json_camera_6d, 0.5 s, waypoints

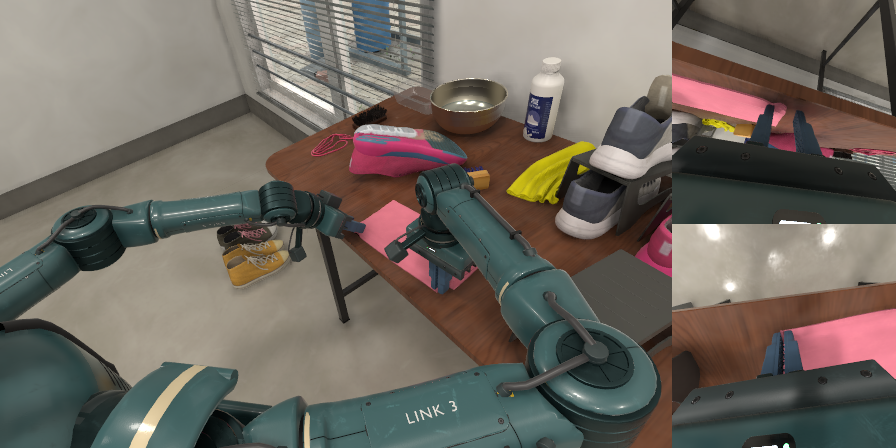R 182 105 694, 15 74 66, -64 -44 64, 4. L 37 0 841, 66 18 73, -62 -41 67, 28. Camera 579, -16 -73 -66
{"right": {"position": [0.182, 0.105, 0.694], "rotation": [-0.756, 0.516, -0.402, -0.637, -0.436, 0.636], "gripper": 0.004}, "left": {"position": [0.037, 0.000, 0.841], "rotation": [-0.415, 0.895, 0.161, -0.621, -0.408, 0.669], "gripper": 0.028}}

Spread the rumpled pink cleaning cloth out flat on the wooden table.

{"right": {"position": [0.183, 0.107, 0.697], "rotation": [-0.755, 0.515, -0.405, -0.638, -0.434, 0.636], "gripper": 0.006}, "left": {"position": [0.040, 0.005, 0.842], "rotation": [-0.428, 0.893, 0.141, -0.625, -0.404, 0.668], "gripper": 0.017}}
